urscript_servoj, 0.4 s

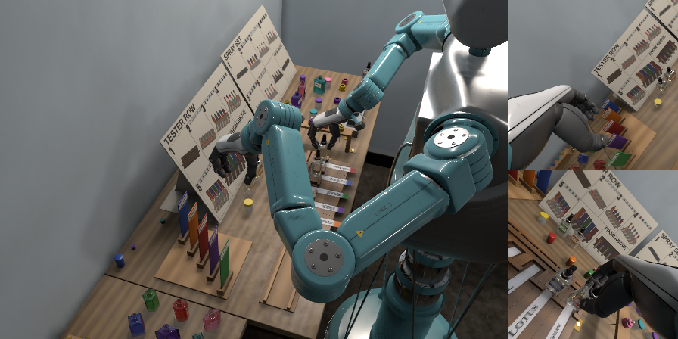R joints 52 59 -91 130 11 -70 86, 367 -207 96, 0 0 -100, 100 4 0, 20, tips 15 28 124, 24 63 125, 7 63 126. L joints 68 59 -54 126 57 -84 49, 464 232 318, 0 0 -100, -99 17 0, 42, tips 15 -18 124, 24 -75 126, 6 -75 125. Torso joints 374. Base. Camera 148 934 1030, 27 -69 -67, -93 -36 0
servoj([0.9137, 1.0220, -1.5931, 2.2764, 0.1840, -1.2292, 1.4923]) # right
rq_move(201) # right
set_thumb([0.015, 0.028, 0.124]) # right
set_index([0.024, 0.063, 0.125]) # right
set_middle([0.007, 0.063, 0.126]) # right
servoj([1.1791, 1.0215, -0.9421, 2.1926, 0.9978, -1.4679, 0.8550]) # left
rq_move(144) # left
set_thumb([0.015, -0.018, 0.124]) # left
set_index([0.024, -0.075, 0.126]) # left
set_middle([0.006, -0.075, 0.125]) # left
set_torso([0.374])
set_base([0.000, 0.000, 0.0000])

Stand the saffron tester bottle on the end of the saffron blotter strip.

servoj([0.9242, 1.0082, -1.5926, 2.2629, 0.2040, -1.2445, 1.4768]) # right
rq_move(239) # right
set_thumb([0.017, 0.048, 0.118]) # right
set_index([0.022, 0.053, 0.122]) # right
set_middle([0.006, 0.052, 0.121]) # right
set_thumb([0.015, -0.019, 0.124]) # left
